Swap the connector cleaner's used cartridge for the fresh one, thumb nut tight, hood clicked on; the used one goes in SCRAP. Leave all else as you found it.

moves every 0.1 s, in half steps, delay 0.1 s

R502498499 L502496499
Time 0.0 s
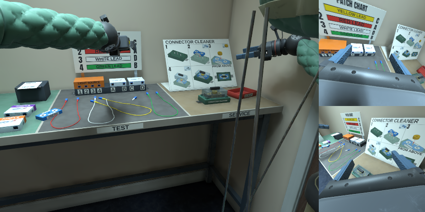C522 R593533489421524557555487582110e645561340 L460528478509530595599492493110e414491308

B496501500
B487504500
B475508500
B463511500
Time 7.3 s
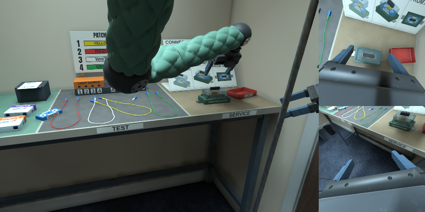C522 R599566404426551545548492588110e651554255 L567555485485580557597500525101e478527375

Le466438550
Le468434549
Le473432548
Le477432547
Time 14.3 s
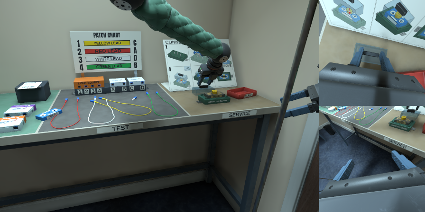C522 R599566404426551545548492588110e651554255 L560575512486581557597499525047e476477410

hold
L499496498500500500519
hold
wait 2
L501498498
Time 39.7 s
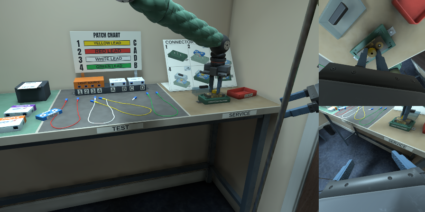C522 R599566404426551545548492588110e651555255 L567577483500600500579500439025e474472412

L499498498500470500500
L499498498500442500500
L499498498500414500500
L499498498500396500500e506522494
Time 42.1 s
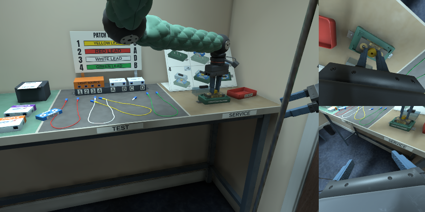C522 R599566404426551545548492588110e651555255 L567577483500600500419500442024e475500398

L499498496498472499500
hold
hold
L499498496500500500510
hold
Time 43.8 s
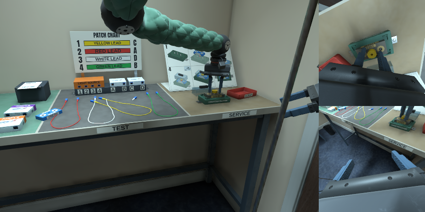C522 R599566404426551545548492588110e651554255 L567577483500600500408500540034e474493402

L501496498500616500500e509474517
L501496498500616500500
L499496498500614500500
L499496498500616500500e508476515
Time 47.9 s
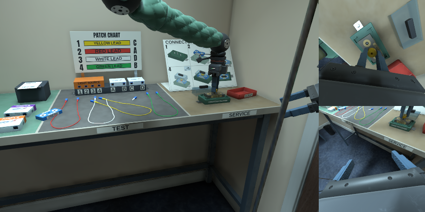C522 R599566404426551545548492588110e651554255 L567576483500600500550500587025e473480408

hold
L499488498
L499478496499502502500
L502466486500510500500
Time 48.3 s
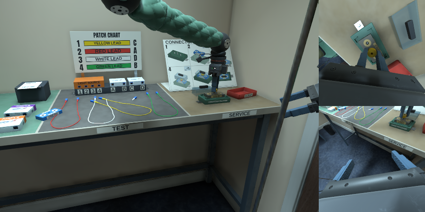C522 R599566404426551545548492588110e651554255 L567575483500600501549499587025e472480408

L507464471500520500500e490482505
L512472453500526500500e487484502
L516484442500530500500e488494498
L515496438500532500500e489502495
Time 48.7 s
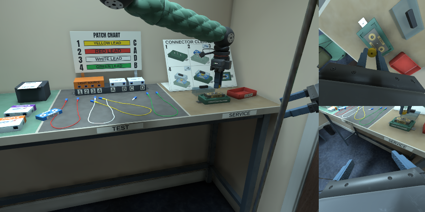C522 R599566404426551545548492588110e651555255 L568569476500600501561499579025e469477408

L514508440498530499500e494506494
L513534450498528499500
L509560463500524500500
L504572478500514500500
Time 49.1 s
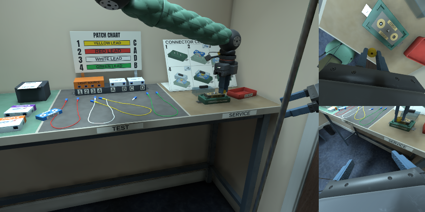C522 R599565404426551545548492588110e651554255 L571574465500600500577500564025e466477407

L500564492
L499546498
L499526498
L499508498
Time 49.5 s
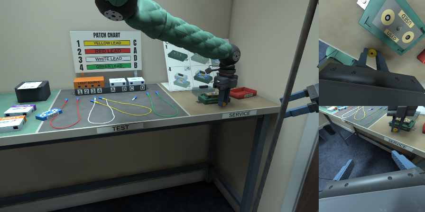C522 R599566404426551545548492588110e651554255 L572587464500600500579500561025e470485405

hold
hold
hold
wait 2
L500498500
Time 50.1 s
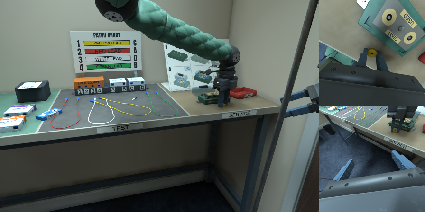C522 R599566404426551545548492588110e651554255 L572587464500600500579500561025e470485405

hold
hold
hold
L501498498502500499515
hold
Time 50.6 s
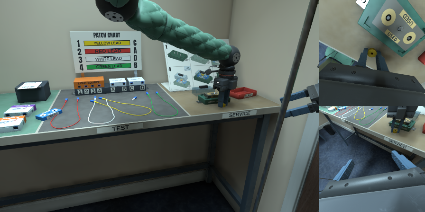C522 R599566404426551545548492588110e651554255 L572587464500600500579500561025e470485405

L499498498500500500500
hold
L499478498
L501448498e493474510
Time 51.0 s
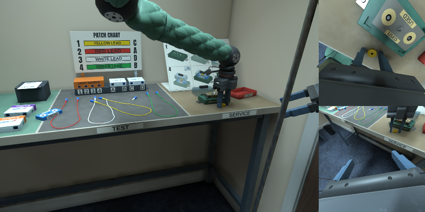C522 R599566404426551545548492588110e651554255 L572587464500600501579499561040e470485405

L499424504506504502514e489460515
L497420511513510506500e490454518
L492430520520514510527e497456518
L489452530525516514500e504464516
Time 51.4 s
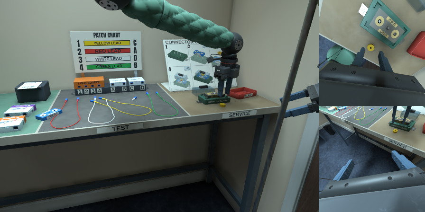C522 R599566404426551545548492588110e651555255 L571573466498600507582498557050e466478407

L489472536527518514519e510470516
L491484537527520514500
L491492537529520513513
L489494536529520513500
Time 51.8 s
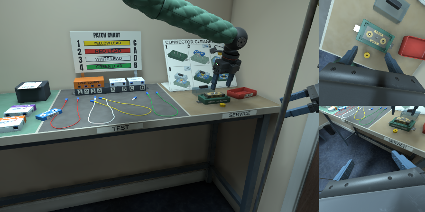C522 R599566404426551545548492588110e651555255 L569568473490596527589497545090e467470410

L489496536529520515513
L489498536529520515500
L493508531528518513500
L494524525524516511500
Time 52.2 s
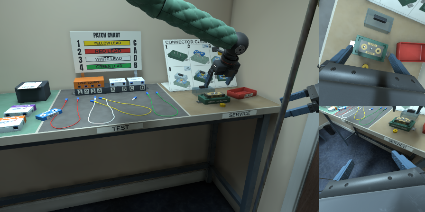C522 R599566404426551545548492588110e651555255 L567568481486588545594498533106e468468411

L495540515518512510500
L496546507
L498542499
L499530498
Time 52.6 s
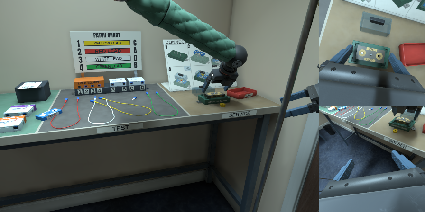C522 R599566404426551545548492588110e651555255 L566577485485581557597500524106e471472411

L501514496
hold
L499498498
L499498498500500500460
L499498498500500500460
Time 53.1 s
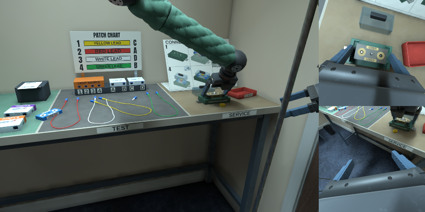C522 R599566404426551545548492588110e651555255 L567580485485581557597500524106e472475411

L499496498501500498460
L498496499501500498460
L499498498500500500490
L499496498500500500490
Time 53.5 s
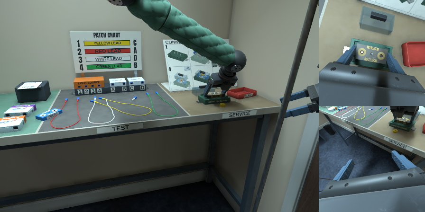C522 R599566404426551545548492588110e651555255 L566580485486581557597500524087e472475410

L501496498500500500490
hold
hold
L499498498
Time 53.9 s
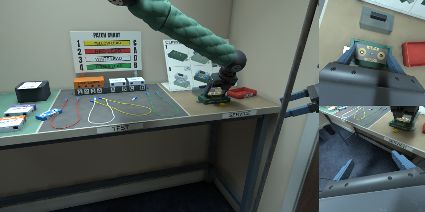C522 R599566404426551545548492588110e651555255 L566580485486581557597500524087e472475410

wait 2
L499488498
L499480498e503488505
L498466499
L502454499
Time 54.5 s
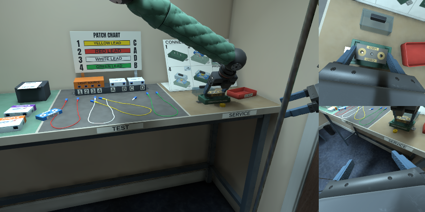C522 R599565404426551545548492588110e651555255 L566578485486581557597500524087e472473411

L517444507502496501500
L533444514502490501500
L555462525502486501500
L571480534502486501500
